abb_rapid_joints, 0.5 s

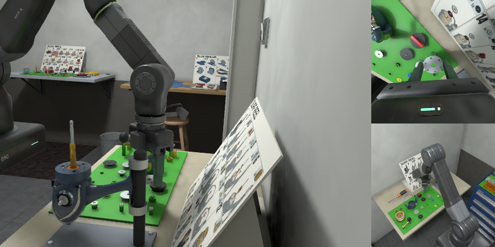R joints 4 52 84 0 43 -55, 576 -105 67, 1 0 -100, 78 -63 0, 51. Torso joints 471. Base. Camera 747 -768 373, -13 96 -25, 99 15 5
MoveAbsJ [4.5,52.3,84.5,0.1,42.8,-55.4], vmax, fine, tool0;
g_MoveTo 50.7;
Set_torso [471.1];
Set_base [0.0,0.0,0.0];

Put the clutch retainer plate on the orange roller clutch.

MoveAbsJ [12.0,40.1,85.5,0.1,54.2,-63.0], vmax, fine, tool0;
g_MoveTo 45.7;
Set_base [-0.1,0.0,0.0];
